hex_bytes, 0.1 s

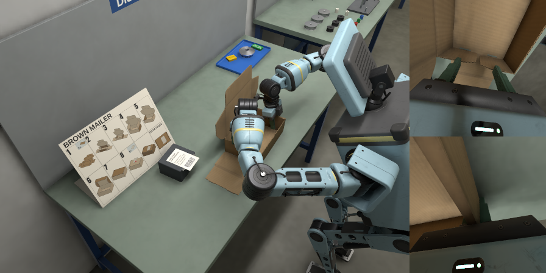R 309 1082 1118, 19 97 -12, 54 -1 84, 10. L 141 1009 928, -2 100 1, 85 2 -53, 73. Base. Camera 1102, -1 72 70, 100 2 0

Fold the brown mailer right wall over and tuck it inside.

7EF7FF7C08077F47FEBD980080080080080080052E800800800
